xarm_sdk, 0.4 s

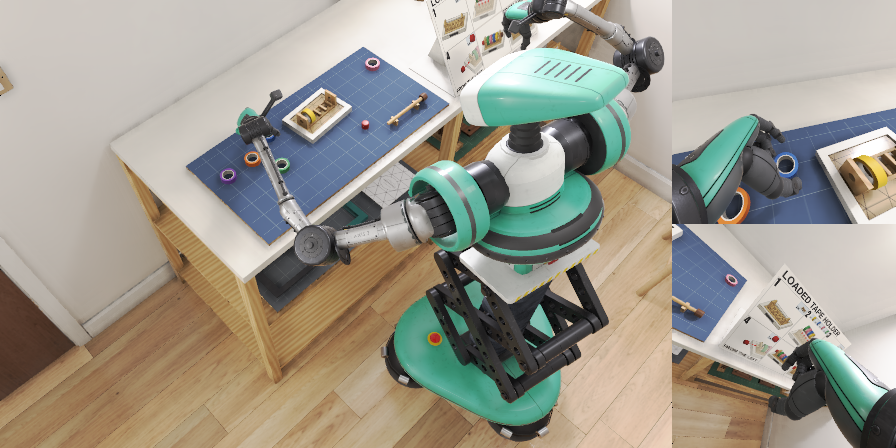R 434 -279 1032, 0 -21 -98, 100 0 1, 28, tips 15 17 125, 15 76 125, 6 44 74, -10 40 66, -21 39 59. L 669 369 854, 16 -52 -84, -95 -30 0, 40, tips 15 -9 124, 15 -84 126, 7 -44 74, -10 -40 66, -21 -39 60. Base. Camera -451 776 2105, 49 -27 -83, -51 -86 -2
right.set_servo_cartesian([434.1, -278.5, 1032.3, 179.7, 12.0, 89.7])
right.set_gripper_position(247)
right.move_thumb(14.9, 17.0, 124.6)
right.move_index(15.1, 76.0, 125.3)
right.move_middle(6.5, 43.8, 73.8)
right.move_ring(-9.8, 40.4, 65.6)
right.move_little(-21.4, 39.0, 59.5)
left.set_servo_cartesian([669.5, 368.5, 853.9, -180.0, -33.0, -72.5])
left.set_gripper_position(353)
left.move_thumb(15.2, -9.1, 124.5)
left.move_index(15.4, -84.1, 125.8)
left.move_middle(6.6, -43.8, 74.4)
left.move_ring(-9.7, -40.4, 65.9)
left.move_little(-21.3, -39.0, 59.6)
base.move(0.0, 0.0, 0.0)

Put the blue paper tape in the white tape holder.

right.set_servo_cartesian([434.1, -278.6, 1032.3, 179.7, 12.0, 89.7])
right.move_thumb(15.0, 17.0, 124.6)
right.move_index(15.1, 76.0, 125.2)
right.move_middle(6.5, 43.8, 73.2)
right.move_ring(-9.9, 40.4, 65.3)
right.move_little(-20.7, 39.3, 59.4)
left.set_servo_cartesian([669.9, 373.3, 852.4, -180.0, -35.9, -72.2])
left.set_gripper_position(354)
left.move_thumb(15.2, -9.2, 124.5)
left.move_index(15.5, -83.9, 125.8)
left.move_middle(6.6, -43.8, 74.1)
left.move_ring(-9.7, -40.4, 65.7)
left.move_little(-21.1, -39.5, 59.0)
base.move(0.0, -0.2, 0.0)
